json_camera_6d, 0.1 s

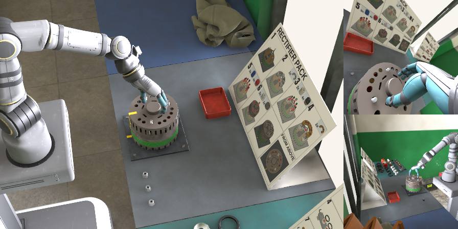R -55 -29 1520, 2 64 76, 84 41 -37, 56, tips 13 4 105, 20 73 105, 5 73 105. Base. Camera 1279, -2 -65 -76
{"arm": {"position": [-0.055, -0.029, 1.520], "rotation": [0.550, -0.646, 0.529, 0.835, 0.409, -0.369], "gripper": 0.056, "thumb": [0.013, 0.004, 0.105], "index": [0.020, 0.073, 0.105], "middle": [0.005, 0.073, 0.105]}, "base": [0.000, 0.000, 0.000]}

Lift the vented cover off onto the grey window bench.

{"arm": {"position": [-0.055, -0.024, 1.525], "rotation": [0.549, -0.647, 0.529, 0.835, 0.409, -0.368], "gripper": 0.056, "thumb": [0.013, 0.005, 0.105], "index": [0.020, 0.073, 0.105], "middle": [0.005, 0.073, 0.105]}, "base": [0.000, 0.000, 0.000]}
